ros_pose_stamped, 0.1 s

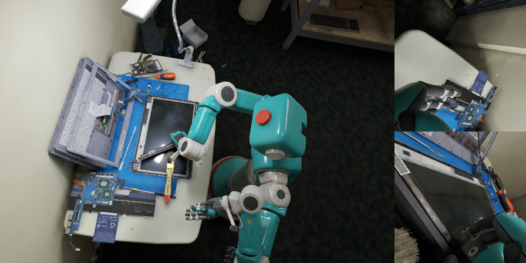R 414 -8 33, 0 0 -100, 56 -83 0, 6, tips 11 20 72, 11 43 72, 4 29 44, -6 27 39, -14 27 35. L 348 235 203, 99 10 10, -7 -27 96, 63, tips 10 8 81, 14 -69 82, 3 -70 83, -8 -70 80, -19 -69 68. Camera 409 274 862, -8 -38 -92, -99 -10 12
right_pose: {position: {x: 0.4141, y: -0.0084, z: 0.0327}, orientation: {x: 0.957, y: 0.290, z: 0.001, w: 0.001}}
right_gripper: {position: 0.0061}
right_thumb: {thumb_x: 0.0115, thumb_y: 0.0198, thumb_z: 0.0718}
right_index: {index_x: 0.0113, index_y: 0.0430, index_z: 0.0723}
right_middle: {middle_x: 0.0041, middle_y: 0.0287, middle_z: 0.0439}
right_ring: {ring_x: -0.0064, ring_y: 0.0274, ring_z: 0.0390}
right_little: {little_x: -0.0141, little_y: 0.0270, little_z: 0.0352}
left_pose: {position: {x: 0.3475, y: 0.2346, z: 0.2029}, orientation: {x: 0.511, y: 0.434, z: 0.611, w: 0.420}}
left_gripper: {position: 0.0634}
left_thumb: {thumb_x: 0.0100, thumb_y: 0.0076, thumb_z: 0.0813}
left_index: {index_x: 0.0139, index_y: -0.0694, index_z: 0.0821}
left_middle: {middle_x: 0.0026, middle_y: -0.0697, middle_z: 0.0827}
left_ring: {ring_x: -0.0083, ring_y: -0.0702, ring_z: 0.0802}
left_little: {little_x: -0.0186, little_y: -0.0687, little_z: 0.0676}

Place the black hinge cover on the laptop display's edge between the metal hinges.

right_pose: {position: {x: 0.4194, y: -0.0108, z: 0.0320}, orientation: {x: 0.952, y: 0.306, z: 0.000, w: 0.001}}
right_gripper: {position: 0.0000}
right_thumb: {thumb_x: 0.0118, thumb_y: 0.0222, thumb_z: 0.0706}
right_index: {index_x: 0.0115, index_y: 0.0394, index_z: 0.0710}
right_middle: {middle_x: 0.0041, middle_y: 0.0287, middle_z: 0.0446}
right_ring: {ring_x: -0.0065, ring_y: 0.0275, ring_z: 0.0390}
right_little: {little_x: -0.0139, little_y: 0.0270, little_z: 0.0351}
left_pose: {position: {x: 0.3477, y: 0.2345, z: 0.2028}, orientation: {x: 0.511, y: 0.434, z: 0.611, w: 0.420}}
